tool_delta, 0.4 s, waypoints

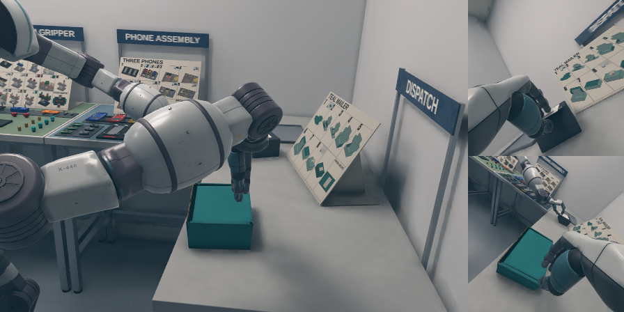R 29 429 910, 0 100 0, 3 0 100, 21, tips 22 37 153, 30 79 155, 6 79 154. L 58 518 1593, 76 61 22, -59 79 -17, 16, tips 21 -39 153, 30 -76 155, 6 -74 155. Base. Camera 1447, 1 36 93, 100 -4 0

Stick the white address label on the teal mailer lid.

R500500500500500500501t500500500i500500500m500500500 L500500500500500500488t500493500i500508500m500502499 B500500500
